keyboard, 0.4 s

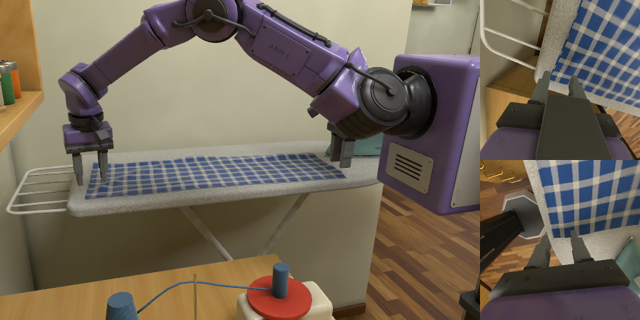R 278 330 985, 0 100 0, -27 0 96, 41. L -325 330 819, -6 99 13, 88 -1 47, 40. Camera 1256, 1 32 95, 100 -3 0

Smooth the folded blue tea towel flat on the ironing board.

R> d25 r69 s3 z53 L> d28 r69 s9 e1 z54
